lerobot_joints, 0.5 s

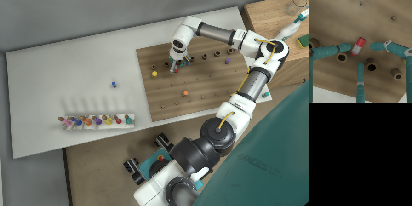R joints 72 79 -87 102 -97 76 148, 427 -410 54, 0 0 -100, 56 83 0, 44, tips 0 -28 200, 25 14 200, -25 14 199. Torso joints 384. Base. Camera 91 1 1212, 20 -16 -97, -62 -79 0
{"j1.pos": 72.3, "j2.pos": 79.2, "j3.pos": -87.0, "j4.pos": 102.1, "j5.pos": -97.1, "j6.pos": 75.6, "j7.pos": 147.7, "grip.pos": 25, "thumb_x.pos": 0.0, "thumb_y.pos": -28.2, "thumb_z.pos": 199.7, "index_x.pos": 24.6, "index_y.pos": 14.4, "index_z.pos": 199.7, "middle_x.pos": -24.7, "middle_y.pos": 14.3, "middle_z.pos": 199.5, "t1.pos": 383.7, "forward.pos": 0.0, "left.pos": 0.0, "turn_left.pos": 0.0}

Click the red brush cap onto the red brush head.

{"j1.pos": 70.5, "j2.pos": 78.3, "j3.pos": -87.7, "j4.pos": 100.8, "j5.pos": -98.0, "j6.pos": 73.2, "j7.pos": 147.6, "grip.pos": 25, "thumb_x.pos": 0.0, "thumb_y.pos": -28.2, "thumb_z.pos": 199.7, "index_x.pos": 24.7, "index_y.pos": 14.5, "index_z.pos": 199.6, "middle_x.pos": -24.7, "middle_y.pos": 14.4, "middle_z.pos": 199.4, "t1.pos": 383.7, "forward.pos": 0.0, "left.pos": -0.1, "turn_left.pos": 0.0}
